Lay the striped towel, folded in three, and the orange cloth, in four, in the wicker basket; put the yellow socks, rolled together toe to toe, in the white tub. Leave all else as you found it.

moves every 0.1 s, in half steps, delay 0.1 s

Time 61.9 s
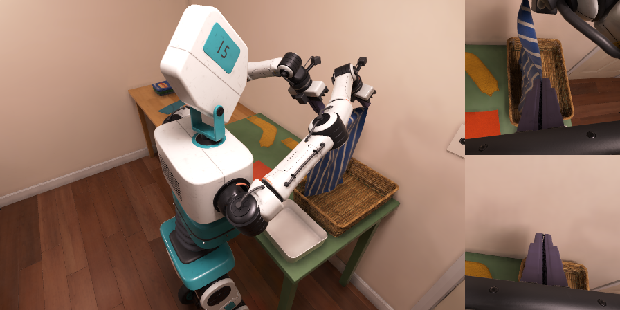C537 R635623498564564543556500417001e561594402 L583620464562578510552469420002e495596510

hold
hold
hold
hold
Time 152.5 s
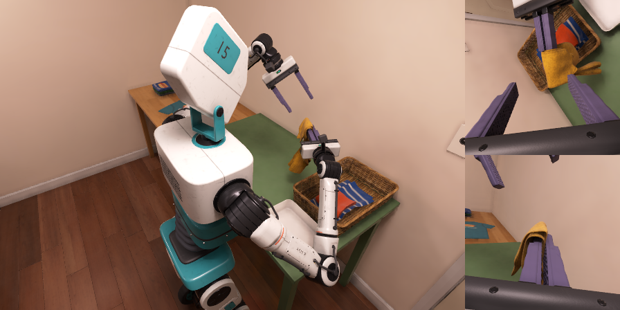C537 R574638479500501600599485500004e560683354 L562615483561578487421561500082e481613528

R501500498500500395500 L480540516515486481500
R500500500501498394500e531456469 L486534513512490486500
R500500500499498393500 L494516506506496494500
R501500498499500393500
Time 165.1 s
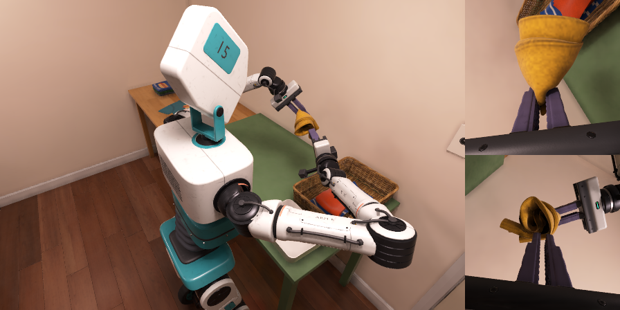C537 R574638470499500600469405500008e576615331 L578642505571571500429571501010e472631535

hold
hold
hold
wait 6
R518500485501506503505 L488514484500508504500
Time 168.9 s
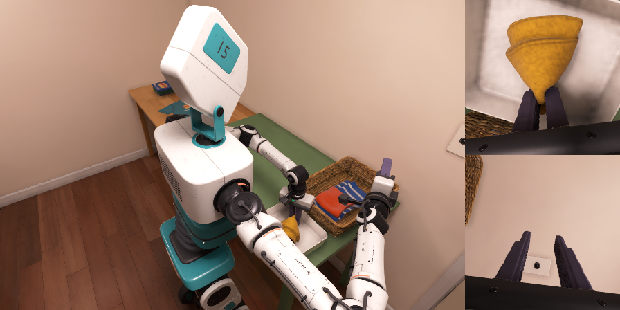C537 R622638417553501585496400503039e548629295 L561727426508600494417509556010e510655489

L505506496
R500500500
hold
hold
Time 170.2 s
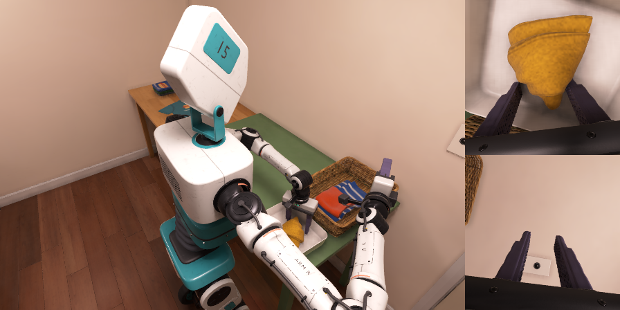C537 R622638417553501585496400503039e548629295 L563730424507600496417508556070e511656485

L500494500
L497472501
L496446503
L495434504e505478512
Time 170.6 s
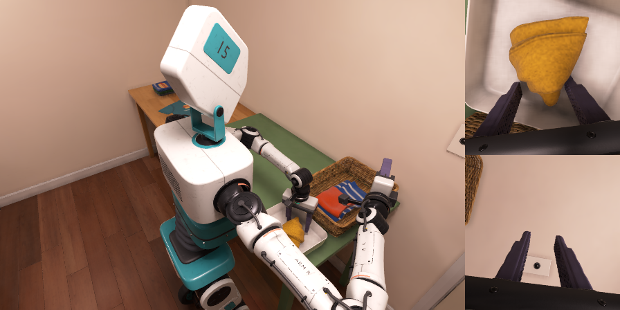C537 R622638417553501585496400503039e548629295 L563725424507600495417509556070e511655486

L495434504
L495434504
L494432503
L487432507
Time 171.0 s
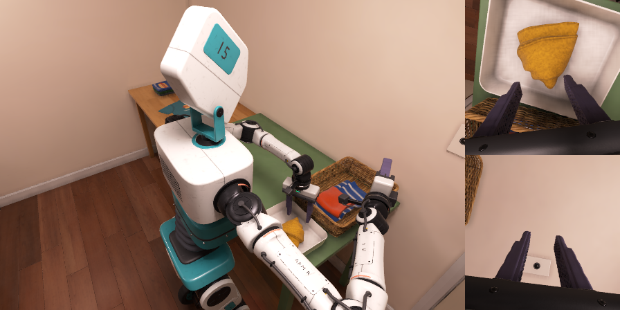C537 R622638417553501585496400503039e548630295 L562710425508600495417509555070e513649489

L479430514
L470426522
L460424528
L453422531e487456541
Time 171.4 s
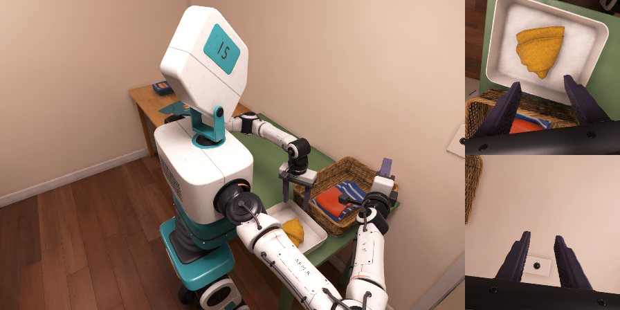C537 R622638417553501585496400503039e548630295 L556694429508600495417509555070e512641494

L454428530e485446540
L472456519e491460525
L490486506e496488507
L500500500
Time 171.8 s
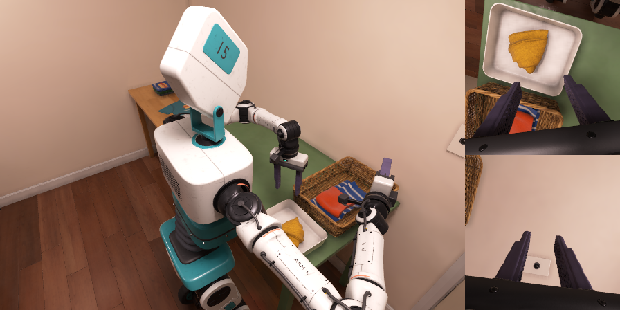C537 R621638417553501585496400503039e548630295 L549682434508600495417509556070e509632502

hold
hold
hold
L500500500
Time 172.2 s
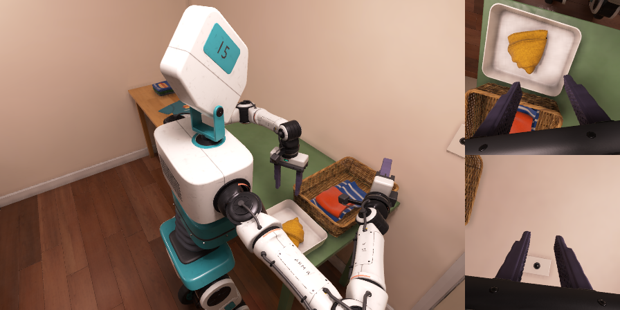C537 R622638417553501585496400503039e548630295 L549682434507600495417509556070e510632502

hold
hold
hold
hold
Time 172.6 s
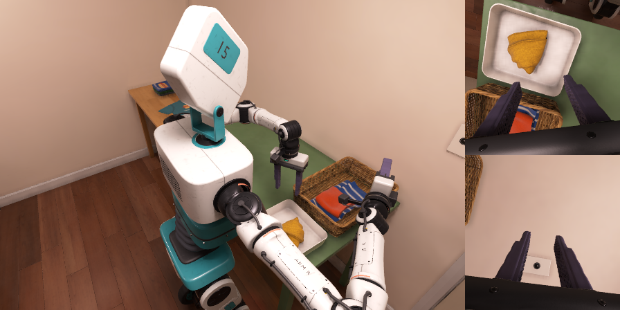C537 R622638417553501585496400503039e548630295 L549682434507600495417509556070e510632502

hold
hold
hold
hold
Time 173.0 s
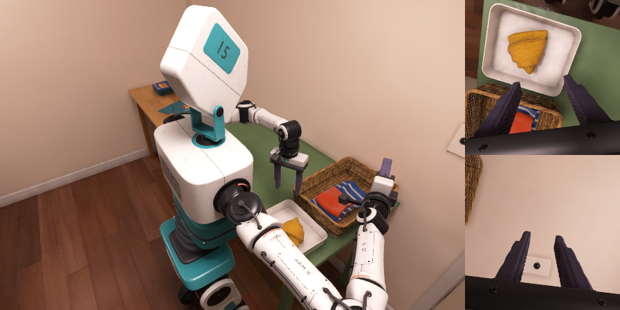C537 R622638417553501585496400503039e548630295 L549682434507600495417509556070e510632502

done
